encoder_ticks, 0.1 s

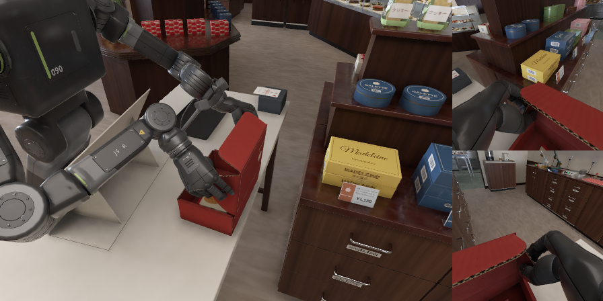R joints 48 29 -65 107 8 -93 123, 527 -107 975, 42 32 -85, 62 -78 2, 1, tips 17 41 123, 25 62 128, 5 52 122, -10 43 56, -22 42 51. L joints 45 26 -58 105 6 -93 115, 542 114 982, 41 -31 -86, -63 -77 -2, 2, tips 22 -45 122, 25 -68 128, 7 -57 127, -10 -43 56, -22 -42 51. Torso joints 391. Base. Camera 667 -560 1470, -22 75 -62, 96 29 1
2598,2372,1309,3270,2138,985,3446,1,17,41,123,25,62,128,5,52,122,-10,43,56,-22,42,51,2562,2347,1393,3245,2115,993,3353,2,22,-45,122,25,-68,128,7,-57,127,-10,-43,56,-22,-42,51,391,0,0,2048

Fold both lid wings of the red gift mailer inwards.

2600,2362,1304,3264,2144,1001,3438,0,16,54,118,21,39,121,5,51,122,-10,42,56,-21,41,51,2559,2343,1390,3248,2129,1020,3345,0,17,-54,118,22,-45,122,5,-46,121,-10,-43,56,-21,-41,52,390,0,0,2048
